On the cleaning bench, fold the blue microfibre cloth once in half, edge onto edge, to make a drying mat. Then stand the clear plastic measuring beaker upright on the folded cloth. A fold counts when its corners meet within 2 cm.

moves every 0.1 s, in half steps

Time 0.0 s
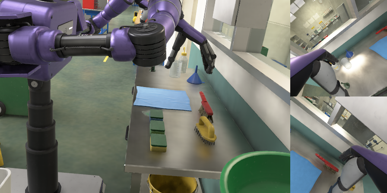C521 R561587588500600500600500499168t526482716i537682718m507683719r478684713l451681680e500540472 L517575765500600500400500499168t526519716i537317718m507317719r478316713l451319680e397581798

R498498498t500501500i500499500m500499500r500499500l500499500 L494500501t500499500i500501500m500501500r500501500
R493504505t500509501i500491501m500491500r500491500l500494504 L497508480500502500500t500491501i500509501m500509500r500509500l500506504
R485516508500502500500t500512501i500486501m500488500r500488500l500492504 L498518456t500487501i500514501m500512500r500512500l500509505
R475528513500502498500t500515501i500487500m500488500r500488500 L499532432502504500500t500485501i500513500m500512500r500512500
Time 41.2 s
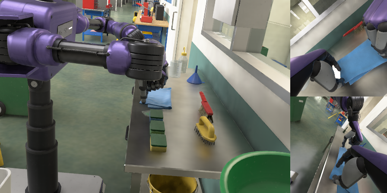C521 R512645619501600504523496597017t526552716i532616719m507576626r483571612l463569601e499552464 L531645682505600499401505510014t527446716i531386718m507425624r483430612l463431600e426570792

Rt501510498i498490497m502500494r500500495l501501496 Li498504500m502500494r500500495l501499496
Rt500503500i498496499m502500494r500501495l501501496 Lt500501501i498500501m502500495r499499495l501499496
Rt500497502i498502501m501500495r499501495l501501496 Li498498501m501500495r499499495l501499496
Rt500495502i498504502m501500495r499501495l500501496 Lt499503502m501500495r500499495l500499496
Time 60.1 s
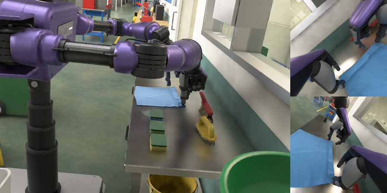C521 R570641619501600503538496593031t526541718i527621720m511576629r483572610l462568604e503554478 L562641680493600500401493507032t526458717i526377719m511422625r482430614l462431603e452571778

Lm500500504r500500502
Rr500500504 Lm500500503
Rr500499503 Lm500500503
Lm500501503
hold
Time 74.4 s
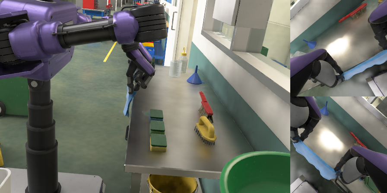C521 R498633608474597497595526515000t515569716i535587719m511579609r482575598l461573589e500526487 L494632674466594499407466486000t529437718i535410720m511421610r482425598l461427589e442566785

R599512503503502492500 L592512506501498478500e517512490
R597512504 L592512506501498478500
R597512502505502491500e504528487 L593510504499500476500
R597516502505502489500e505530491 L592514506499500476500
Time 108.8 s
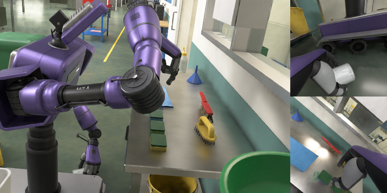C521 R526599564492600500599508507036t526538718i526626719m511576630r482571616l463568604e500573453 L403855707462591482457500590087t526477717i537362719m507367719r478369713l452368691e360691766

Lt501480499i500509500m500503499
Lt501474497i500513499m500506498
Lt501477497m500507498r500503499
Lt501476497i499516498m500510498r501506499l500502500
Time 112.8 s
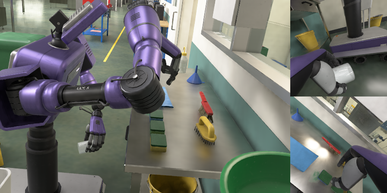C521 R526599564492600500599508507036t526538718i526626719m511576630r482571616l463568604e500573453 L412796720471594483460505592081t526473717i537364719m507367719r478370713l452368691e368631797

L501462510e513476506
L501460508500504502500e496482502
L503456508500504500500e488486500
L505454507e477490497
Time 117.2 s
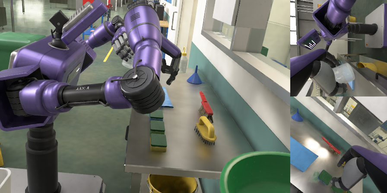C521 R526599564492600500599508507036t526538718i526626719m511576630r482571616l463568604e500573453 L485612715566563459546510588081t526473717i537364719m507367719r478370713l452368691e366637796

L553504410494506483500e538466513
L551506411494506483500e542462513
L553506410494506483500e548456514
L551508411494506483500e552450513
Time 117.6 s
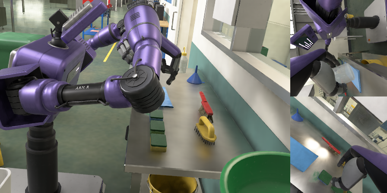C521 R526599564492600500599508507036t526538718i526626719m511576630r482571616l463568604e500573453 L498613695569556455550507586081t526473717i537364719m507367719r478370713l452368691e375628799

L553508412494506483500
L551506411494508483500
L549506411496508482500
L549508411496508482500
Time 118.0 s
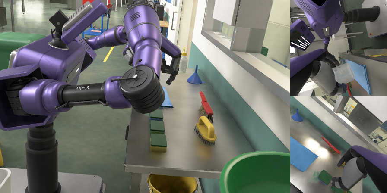C521 R526599564492600500599508507036t526538718i526626719m511576630r482571616l463568604e500573453 L509614678572550452554503584081t526473717i537364719m507367719r478370713l452368691e388616801

L549510409494506483500
L546510407494504487500
L541514408
L535518411e596428481
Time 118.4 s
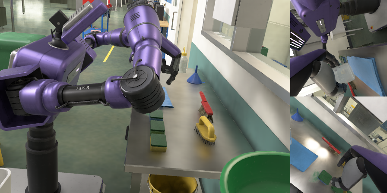C521 R526599564493600499599508507036t526538718i526626719m511576630r482571616l463568604e500573453 L523617655574545449557500582081t526473717i537364719m507367719r478370713l452368691e405600800

L520514437e573458485
Le537488491
L492496499
hold
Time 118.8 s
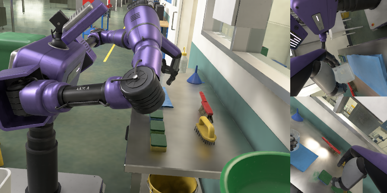C521 R526599564492600500599508507036t526538718i526626719m511576630r482571616l463568604e500573453 L525619648574543449557500582081t526473717i537364719m507367719r478370713l452368691e412596799

L498500498
L505516489
L507536477
L505546477
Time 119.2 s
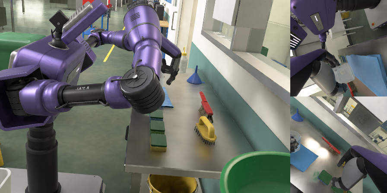C521 R526599564492600500599508507036t526538718i526626719m511576630r482571616l463568604e500573453 L526622646574543448557500582081t526473717i537364719m507367719r478370713l452368691e414595798

L499544490
L496526501
L494508503
hold
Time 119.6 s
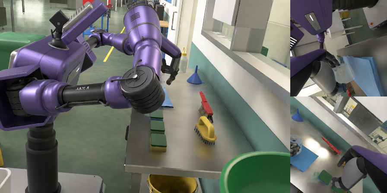C521 R526599564492600500599508507036t526538718i526626719m511576630r482571616l463568604e500573453 L527630644574542448557500582081t526473717i537364719m507367719r478370713l452368691e415596798

hold
hold
hold
hold
L496496501
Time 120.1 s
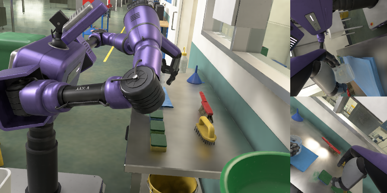C521 R526599564492600500599508507036t526538718i526626719m511576630r482571616l463568604e500573453 L527630644574542448558500582081t526473717i537364719m507367719r478370713l452368691e415596798

hold
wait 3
L498502498
L496506499
L496508501500500498500
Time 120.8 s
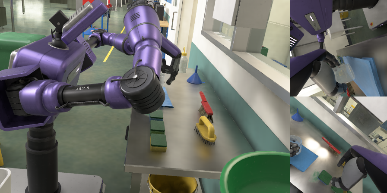C521 R526599564492600500599508507036t526538718i526626719m511576630r482571616l463568604e500573453 L527631644574542448557500582081t526473717i537364719m507367719r478370713l452368691e415596798

L496506501
L496506501
L498506500
L498508500
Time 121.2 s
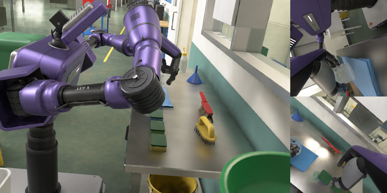C521 R526599564492600500599508507036t526538718i526626719m511576630r482571616l463568604e500573453 L527632644575542448557500582081t526473717i537364719m507367719r478370713l452368691e415597798

L496508501
L496506499
L496506501
L498508500
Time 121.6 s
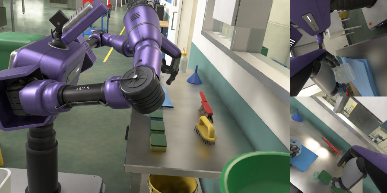C521 R526599564492600500599508507036t526538718i526626719m511576630r482571616l463568604e500573453 L527634644575541448557500582081t525473717i537364719m507367719r478370713l452368691e415597798

L498498500
hold
Lt503474497m501508499
hold
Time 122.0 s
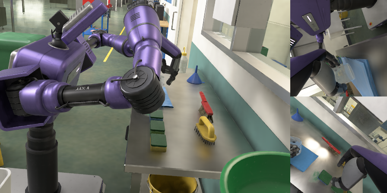C521 R526599564492600500599508507036t526538718i526626719m511576630r482571616l463568604e500573453 L527634644574542448558500582081t525473717i536364719m507367719r477370713l452368691e415597798

hold
hold
L498498500
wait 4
Lt501486498i500508499m500505499r500502500
Lt500499500i500501500m500501500r500501500
Lt500501500i500499500m500499500r500499500l500498500
Lt500502500i500497500m500497500r500497500l500497500
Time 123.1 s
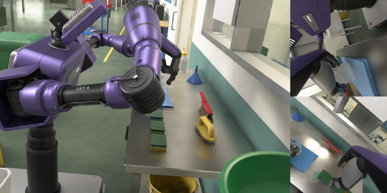C521 R526599564492600500599508507036t526538718i526626719m511576630r482571616l463568604e500573453 L527634644574542448558500582084t525475718i537363719m507367720r477369713l452367691e415597798

Lt500503500i500496500m500496500r500496500l500495500
Lt501506500i500493500m500491500r500490500l500490500
Lt501513500i500486500m500484499r500481500l500481500
Lt501514500i500486500m500483499r501480500l501484500
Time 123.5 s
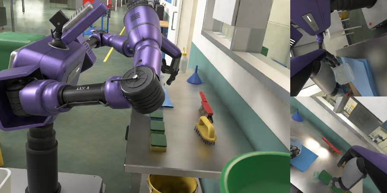C521 R526599564492600500599508507036t526538718i526626719m511576630r482571616l463568604e500573453 L527634644574542448558500582101t526482718i537354720m507356720r477357713l452353692e415597798

Li500491500l501491500
hold
Ll499497499
hold
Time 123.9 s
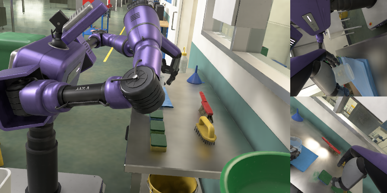C521 R526599564492600500599508507036t526538718i526626719m511576630r482571616l463568604e500573453 L527634644574542448558500582121t526492717i537345720m507345719r478344713l453345691e415597798

hold
hold
Ll499496499
hold
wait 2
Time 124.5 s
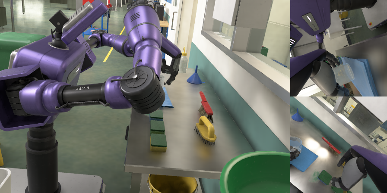C521 R526599564492600500599508507036t526538718i526626719m511576630r482571616l463568604e500573453 L527634644574542448558500582121t526492717i537345720m507345719r478344713l452341690e415597798

L490494503
L477486513
L461474525
L446462537
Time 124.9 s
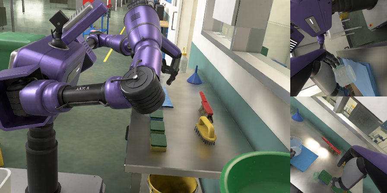C521 R526599564492600500599508507036t526538718i526626719m511576630r482571616l463568604e500573453 L521630648575541448557500582121t526492717i537345720m507345719r478344713l452341690e409601800

L442452548
L445444558
L456438564
L466438567
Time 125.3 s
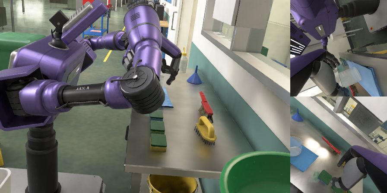C521 R526599564492600500599508507036t526538718i526626719m511576630r482571616l463568604e500573453 L510618661575540447558499582121t526492717i537345720m507345719r478344713l452341690e392613801

L476442566
L481448559
L484456548
L489464538
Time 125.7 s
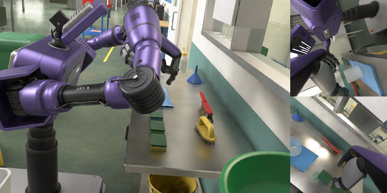C521 R526599564492600500599508507036t526538718i526626719m511576630r482571616l463568604e500573453 L506608673574541447558500581121t526492717i537345720m507345719r478344713l452341690e385620801

L491476525
L497486510
L498494502
hold
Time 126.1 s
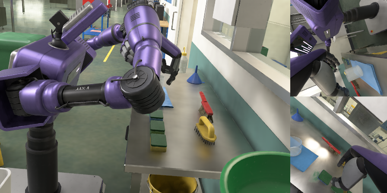C521 R526599564492600500599508507036t526538718i526626719m511576630r482571616l463568604e500573453 L505606675574542448558500582121t526492717i537345720m507345719r478344713l452341690e385621801

hold
hold
hold
hold
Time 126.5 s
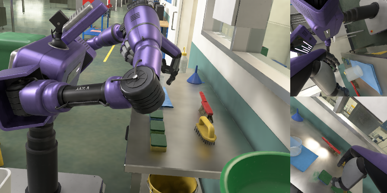C521 R526599564492600500599508507036t526538718i526626719m511576630r482571616l463568604e500573453 L505606675574542448557500582121t526492717i537345720m507345719r478344713l452341690e385621801

hold
hold
hold
hold
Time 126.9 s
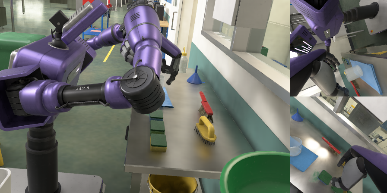C521 R526599564492600500599508507036t526538718i526626719m511576630r482571616l463568604e500573453 L505606675574542448557500582121t526492717i537345720m507345719r478344713l452341690e385621801

done
